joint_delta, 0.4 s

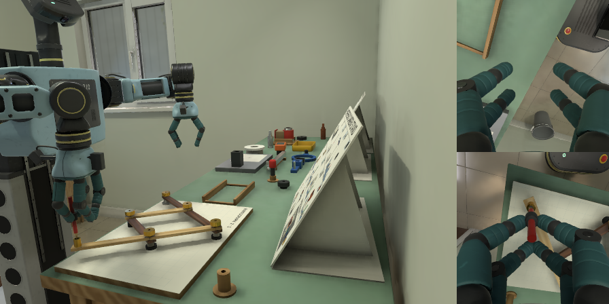R joints 74 90 -76 135 -88 90 130, 326 -312 96, -5 2 -100, -8 100 3, 8, tips 19 -13 130, 19 11 130, -19 5 131, -19 -5 131. L joints 91 57 -83 126 -84 96 -96, 376 177 149, 0 -1 -100, -97 -25 0, 44, tips 18 30 131, 19 -30 131, -19 -30 131, -19 30 131. Torso joints 629. Base. Camera 743 -838 326, -22 96 -20, 98 21 -5

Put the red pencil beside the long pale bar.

R488499491497485486498492t500514493i500477487m500476486r500525485 L500500500500500500500501t500499500m500500500r500500500 B500500500
